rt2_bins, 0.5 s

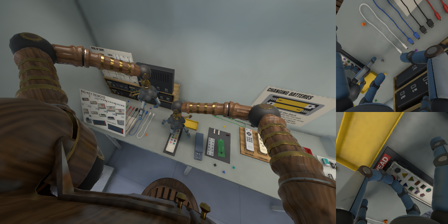R 558 128 27, 0 0 -100, -99 17 0, 1, tips 0 -10 163, 121 0 175, 0 10 163, -121 0 174. L 602 358 189, -1 0 -100, 1 100 0, 60, tips 0 40 171, 146 0 158, 0 -40 171, -147 0 157. Base. Head 20 52. Camera 108 29 840, 58 21 -79, 34 -94 0

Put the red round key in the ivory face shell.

0 128 128 125 128 128 128 255 128 128 128 128 128 128 128 128 128 128 128 128 128 128 128 128 128 128 176 128 128 128 128 128 128 128 128 128 128 128 128 128 128 128 128 128
